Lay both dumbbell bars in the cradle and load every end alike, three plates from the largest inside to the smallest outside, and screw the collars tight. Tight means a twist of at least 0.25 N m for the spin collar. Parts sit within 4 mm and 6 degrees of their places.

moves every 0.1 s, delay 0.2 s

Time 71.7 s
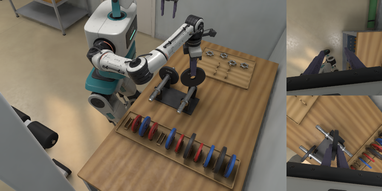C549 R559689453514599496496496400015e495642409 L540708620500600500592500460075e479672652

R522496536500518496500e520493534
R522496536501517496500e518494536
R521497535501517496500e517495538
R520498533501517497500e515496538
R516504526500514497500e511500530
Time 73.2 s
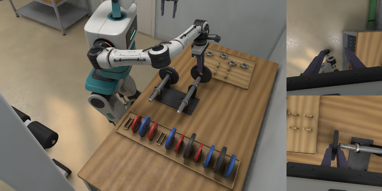C549 R576717481517598490448500415015e513650433 L540708620500600500592500460075e480673652

Re500499500
hold
R499495501
hold
hold
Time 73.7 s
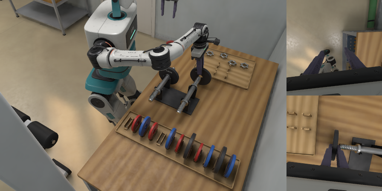C549 R576719481517598490448500415015e513651433 L540708620500600500592500460075e479672652

hold
hold
R499495500
R499494500
R499494500499500499500
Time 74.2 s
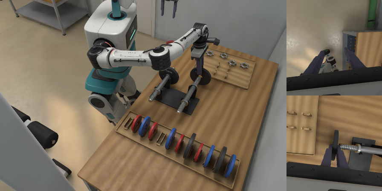C549 R576719481517598490448500415015e513651433 L540708620500600500592500460075e479672652

hold
R499496501
hold
R498496500
R497496498
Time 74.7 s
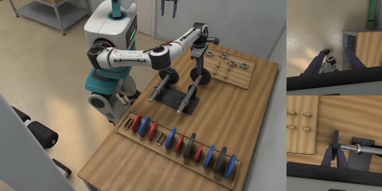C549 R576719481517598489448500415015e513651433 L540708620500600500592500460075e479672652

R496496496
R496496496
R496496496
R496495496
R496495496
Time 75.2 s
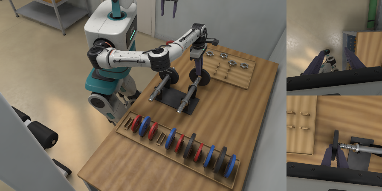C549 R574719479518598489448500415015e512651431 L540708620500600500592500460075e479672652

R496496495
R496496495
R496496495
R497496496
R497496496
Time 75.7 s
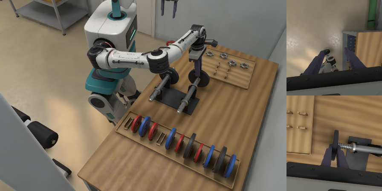C549 R573719476518598489448500415015e511651427 L540708620500600500592500460075e479672652

R497495496
R496495496
R496495496
R496496496
R496496496
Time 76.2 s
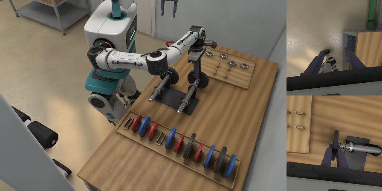C549 R571719474518598489448500414015e510651425 L540708620500600500592500460075e479672652

R497496496e497497496
R497496496e497497496
R496496496e497497495
R496496495e496497495
R496496495e496498495
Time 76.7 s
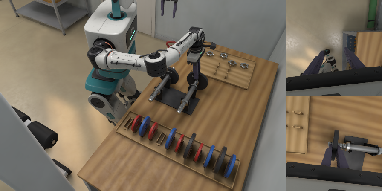C549 R570719471518598489448500414015e508650422 L540708620500600500592500460075e479672652

R496496495e497499495
R496496496e497498495
R497496495e497498495
R497496495e497498496
R497496496e497498496
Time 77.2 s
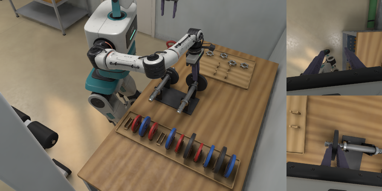C549 R568719468518598489448500415015e507650419 L540708620500600500592500460075e479672652

R497496496e497498496
R497496495e496498496
R497496495e496498495
R497496496e497498496
R497496496e497498496
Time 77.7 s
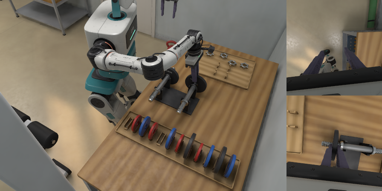C549 R566719465518598489448500415015e505650417 L540708620500600500592500460075e479672652

R496496496e496499495
R496496495e496498495
R497496496e497498497
Re498498499
hold
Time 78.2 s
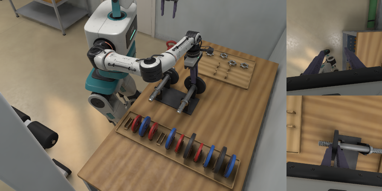C549 R565719463518598489448500415015e503650415 L540708620500600500592500460075e479672652

hold
hold
R500500501500500500515
hold
hold
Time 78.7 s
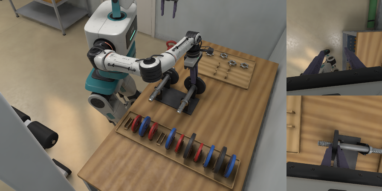C549 R565719463517598489448500415015e503650415 L540708620500600500592500460075e480673652

hold
R498501499500500500500
R499501499
hold
hold
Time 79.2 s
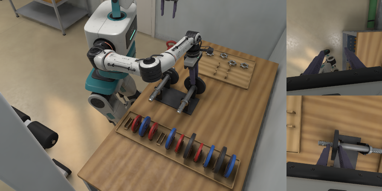C549 R565719463518598489448500415030e503650414 L540708620500600500592500460075e480673652

hold
hold
hold
hold
hold
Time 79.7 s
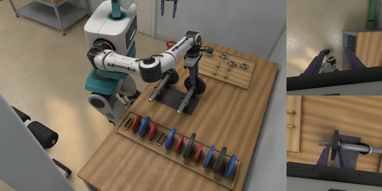C549 R565719463518598489448500415030e503650414 L540708620500600500592500460075e480673652

hold
R500501500
hold
hold
hold
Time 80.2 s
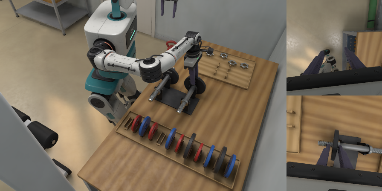C549 R565719463518598489448500415030e503651414 L540708620500600500592500460075e480673652

R499492501
R497483502
R496475503
R494471503e496483502
R494469501
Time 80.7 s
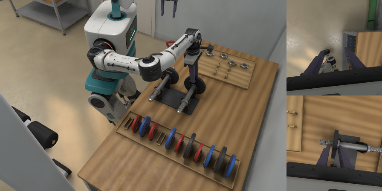C549 R564713464518598489448500415030e503648415 L540708620500600500592500460075e480673652

R493470498500499500500
R494478490500495501500
R494486481500489502500
R495493472499485503500
R495497467499483503500
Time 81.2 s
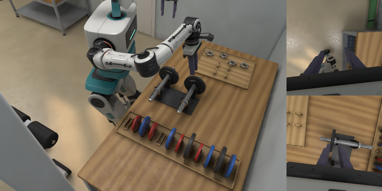C549 R560699460518598491456500410030e498642412 L540708620500600500592500460075e479672652

R495499465499482502500
R495500463499482502500e481505480
R495500462499483503500
R495500463499483503500
R495500463499482503500
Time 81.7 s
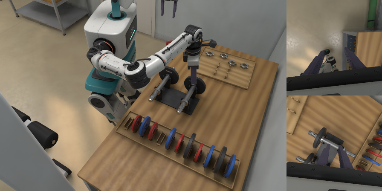C549 R558698440515599495488497401030e488646400 L540708620500600500592500460075e479672652

R495500463499482503500
R495500463499482502500
R495501464499482502500
R494501465498483503500e488502493
R494501465498483503500e490500494
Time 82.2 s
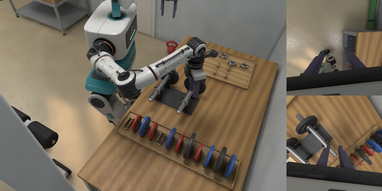C549 R555698419512599499523497403030e480650393 L540708620500600500592500460075e479672652

R495499464499482502500
R496499463499482502500
R495501463499482503500
R495501464499482502500
R495500463498482502500
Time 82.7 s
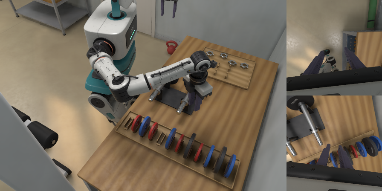C549 R552698399506600501554497416030e476652390 L540708620500600500592500460075e479672652

R495500461498482502500
R495500462499482503500
R495501464499483503500e504496504
R496504471498484502500
R497508478498486501500
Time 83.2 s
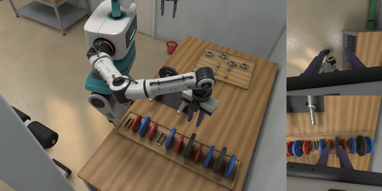C549 R549699378501600501579500439030e477652391 L540708620500600500592500460075e479672652

R497516484499492501500
R498522488
R500526494
R502527500
R501526501
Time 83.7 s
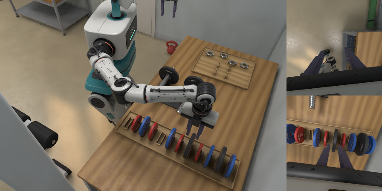C549 R548708370500600500587500450030e477656390 L540708620500600500592500460075e479672652

R500523501
R500519500
R500515500
R500513500
R500511500
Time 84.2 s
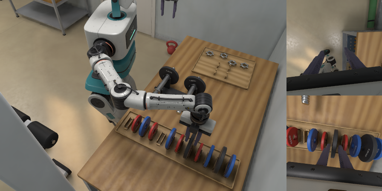C549 R548720371500600500587500450030e475661388 L540708620500600500592500460075e479672652

R500507500
hold
hold
R500499500500499500470
hold
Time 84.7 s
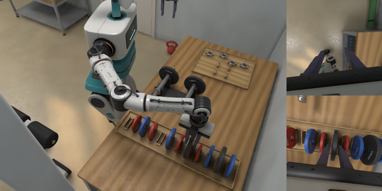C549 R548724371500600500587500450030e475662388 L540708620500600500592500460075e479672652

hold
hold
hold
hold
hold
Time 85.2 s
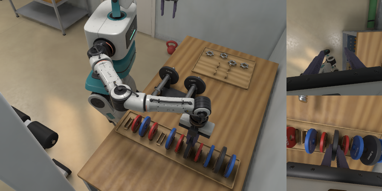C549 R548723371500600500587500451015e475662388 L540708620500600500592500460075e479672652

hold
hold
hold
hold
hold
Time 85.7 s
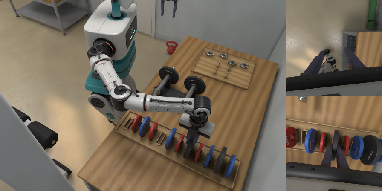C549 R548723371500600500587500451015e475662388 L540708620500600500592500460075e479672652

R500492499
R500483499e501490502
R501471499
R501462501
R501456501
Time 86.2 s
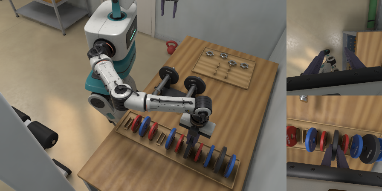C549 R548718370499600500587501451015e476659389 L540708619500600500592500460075e480673652

R500458501
R499461502
R498465504500501499500
R498471507500504499500
R497479510499508500500
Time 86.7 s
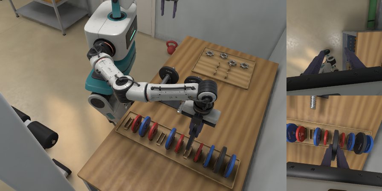C549 R548699370500600500587500450015e479652392 L540708619500600500592500460075e480673652

R496486512500512500500e495493499
R496490511500516500500e493495498
R495492511500518500500e494498497
R495494513500518500500e493500497
R494495515500517500500e492500497
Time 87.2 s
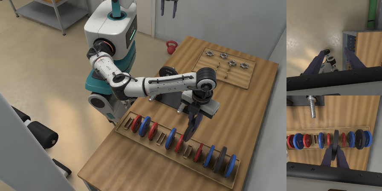C549 R546693376500600500571500430015e476649391 L540708619500600500592500460075e479672652

R493495515500517500500e492500497
R493496515501518500500e493500497
R493496515501518500500e493500497
R494496515500518500500e494499498
R495495516500518500500e496499499
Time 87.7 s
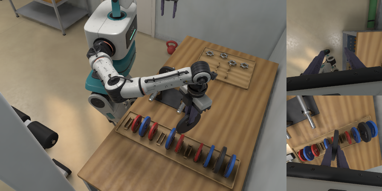C549 R542693384500600500543500410015e472650389 L540708619500600500592500460075e479672652

R495495515500518500500e496499499
R494495515500518500500e496498499
R494495515500518500500e496499499
R495495515501517500500e497499499
R494495515501517500500e496498499
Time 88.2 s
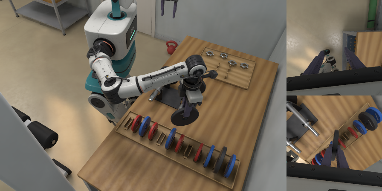C549 R539693392500600499509499400015e469650388 L540708619500600500592500460075e479672652

R493496515500518500500e496498499
R494496514500518500500e497499500
R495496514500518500500e498499500
R495497513500518500500e498499500
R496498512500517500500e498498500
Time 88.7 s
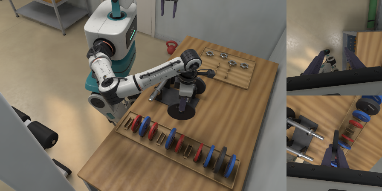C549 R536693400500600500475500403015e467650387 L540708620500600500592500460075e479672652

R497500510500517500500e499499500
R498503509500515500500e499500499
R497512511501510500500e498504498
R497520513e497507497
R498526510e498509498
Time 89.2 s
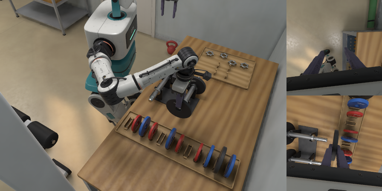C549 R535697406500600500448500414015e466651386 L540708620500600500592500460075e479672652

R501528506e499509498
R501528504e500510498
R501525504e500508498
R500520503e501506499
R501513503e502503500
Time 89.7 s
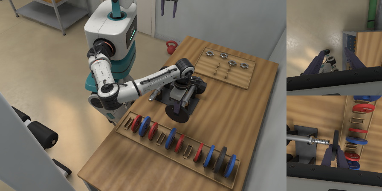C549 R535715409500600500448500414015e465657385 L540708619500600500592500460075e479672652

R500505502
hold
hold
R500495500
R500495500
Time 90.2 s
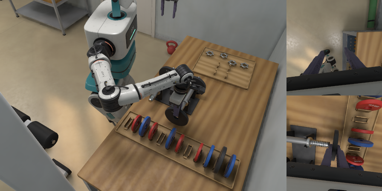C549 R535720410500600501448500414015e465658385 L540708620500600500592500460075e479672652

R500495501
R499495503
R500494505
R501494505
R502495505
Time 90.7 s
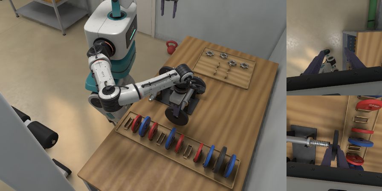C549 R535719410500600500448500414015e465658385 L540708620500600500592500460075e479672652

R502496505
R503496505
R503495505
R502495506
R502496506
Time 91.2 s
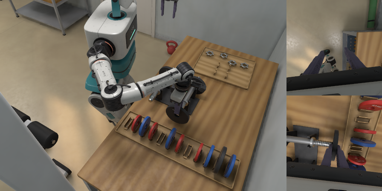C549 R537719413500600500448500414015e468658386 L540708620500600500592500460075e479672652

R503496506
R503496505
R502495505
R502495505
R502495506
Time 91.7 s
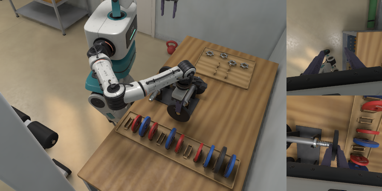C549 R539719416500600500448500414015e470657387 L540708620500600500592500460075e479672652

R502496506
R503496505
R503496505
R503495505
R502495505
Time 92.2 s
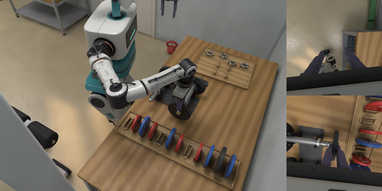C549 R540719418500600500448500414015e472657388 L540708620500600500592500460075e479672652

R502495505
R503496506
R503496506
R503496506
R503495505
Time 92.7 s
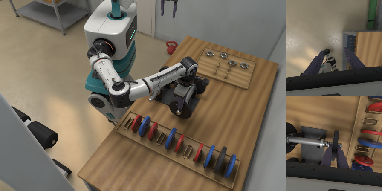C549 R542719421500600500448500414015e475657389 L540708620500600500592500460075e479672652

R502495505
R501496505
R502496505
R502495505
R502495505
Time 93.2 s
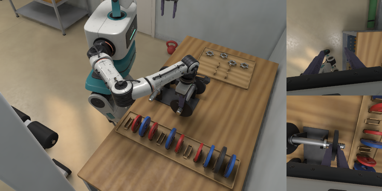C549 R543719424500600500448500414015e477657390 L540708620500600500592500460075e479672652

R502496505e504495503
R503496505e504495504
R503495504e504497503
R502495504e505499503
R502495505e504498503
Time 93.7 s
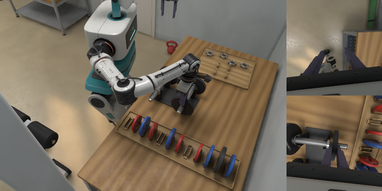C549 R545719426500600500448500414015e479656391 L540708620500600500592500460075e479672652

R502496505e504498503
R502495504e503498502
Re502498501
R499496501
hold
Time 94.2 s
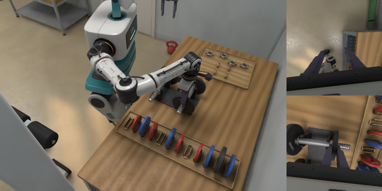C549 R546719428500600500448500414015e481655392 L540708620500600500592500460075e479672652

hold
hold
hold
R499495501
hold
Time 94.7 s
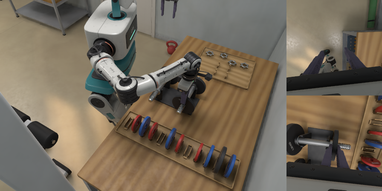C549 R546719428500600501448500414015e481655392 L540708620500600500592500460075e479672652

hold
hold
R499499500500500500515
hold
hold
